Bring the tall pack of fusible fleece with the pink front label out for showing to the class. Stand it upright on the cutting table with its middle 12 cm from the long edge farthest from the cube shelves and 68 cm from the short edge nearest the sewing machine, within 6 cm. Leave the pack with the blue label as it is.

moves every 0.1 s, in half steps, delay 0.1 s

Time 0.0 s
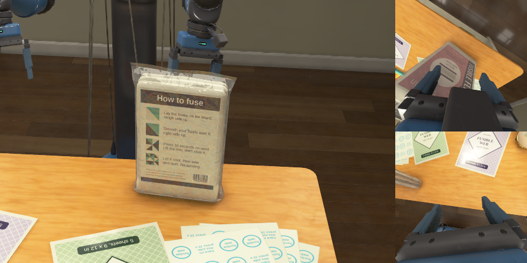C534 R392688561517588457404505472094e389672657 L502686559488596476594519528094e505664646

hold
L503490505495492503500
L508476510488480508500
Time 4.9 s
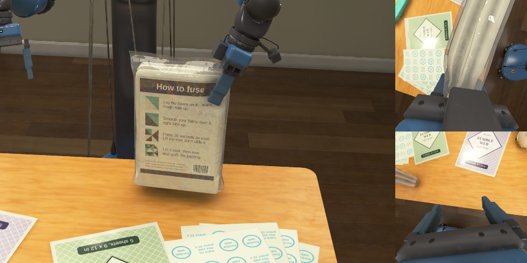C534 R392688561517588457404505472094e389673657 L513677534460590481491516598045e520624623

L500496500500500500490
L500498502500500502490
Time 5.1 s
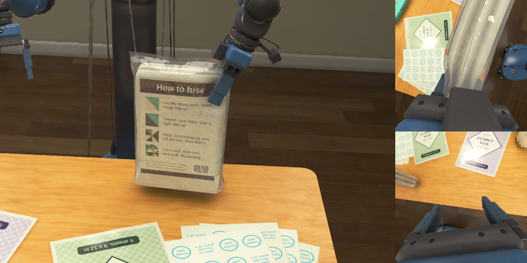C534 R392688561517588457404505472094e389673657 L513677534461590481491516598044e520624623

hold
hold
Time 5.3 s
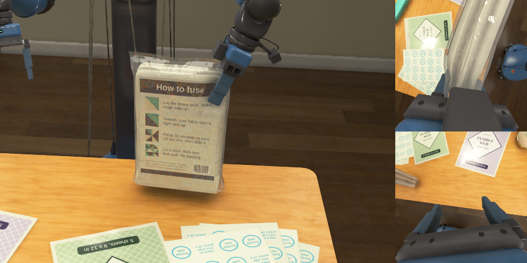C534 R392688561517588457404505472094e389673657 L513677534460590481491516598044e520624623

L500498500
hold
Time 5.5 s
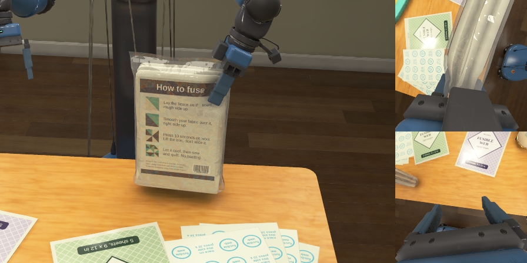C534 R392688561517588457404505472094e389673657 L513677534460590481491516598043e520624624

L490498500500500500500
L473498503
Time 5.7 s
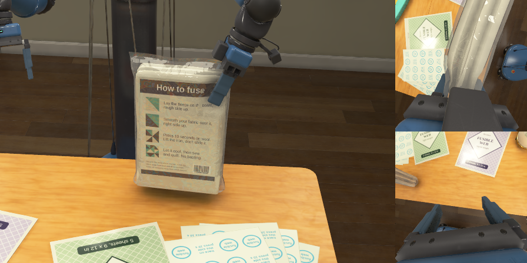C534 R392688561517588457404505472094e389673657 L513677534460590481491517598043e520624623

L453498504500498500500
L432498504500496500500
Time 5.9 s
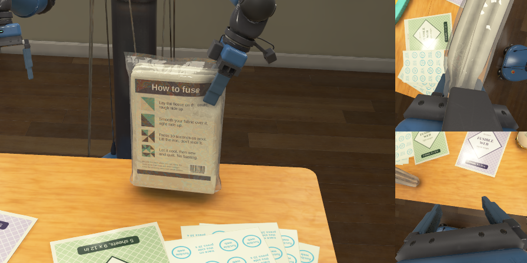C534 R392688561517588457404505472094e389673657 L510677534461590481490517598043e519626624

L416498503500496502500
L406498504500496502500
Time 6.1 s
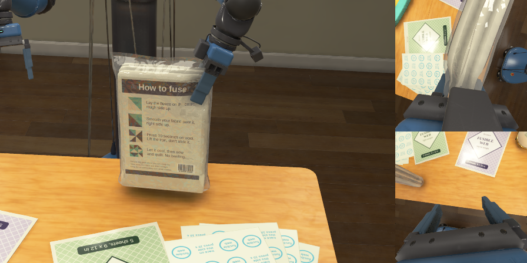C534 R392688561517588457404505472094e389673657 L501677534461590480489517598043e515631625

L402498505500494500500
L399498506502494500500
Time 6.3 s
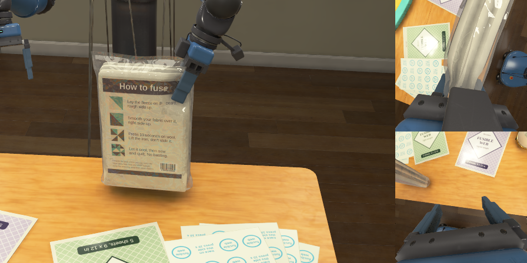C534 R392688561517588457404505472094e389673657 L491677535461590479487517598043e509634626

L400498504500496502500
L402498505500496502500
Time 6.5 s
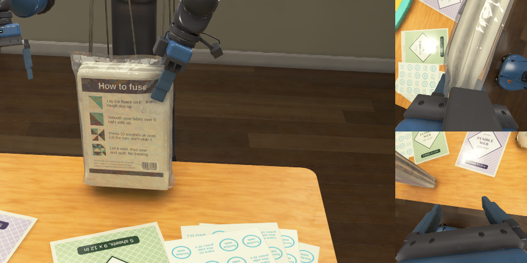C534 R392688561517588457404505472094e389673657 L479677535462590479485516598043e503637626

L402498505500494502500
L400498504500494502500
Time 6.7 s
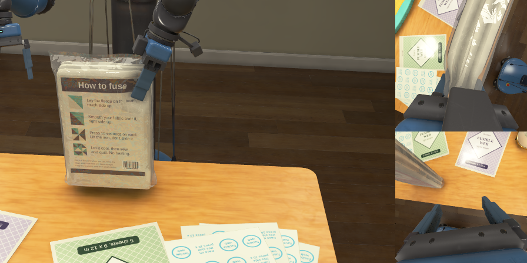C534 R392688561517588457404505472094e389673657 L468677535462590478483516597043e498638627

L400498504500496502500
L400496504500496500500
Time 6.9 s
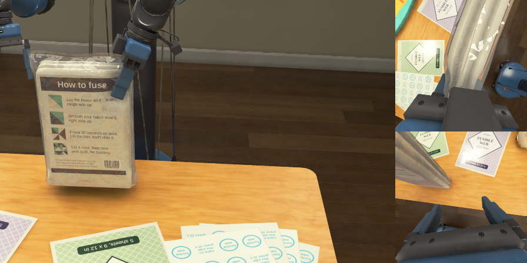C534 R392688561517588457404505472094e389673657 L460677536462590478481516597043e492637627

L408498504500494500500
L418500504
